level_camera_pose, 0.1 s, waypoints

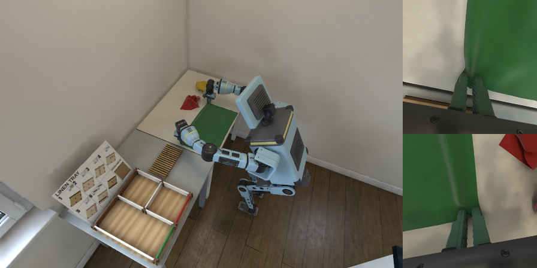R 124 1377 1537, 0 100 0, -91 0 42, 10. L -100 1377 1056, 0 100 0, 91 0 -41, 10. Base. Camera 2191, 3 77 64, 100 -4 0
R531844634500600500409500542010 L475844514500600500591500459010 B500500500

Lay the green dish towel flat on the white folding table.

R532845634500600500409500542000 L477845513500600500591500459000
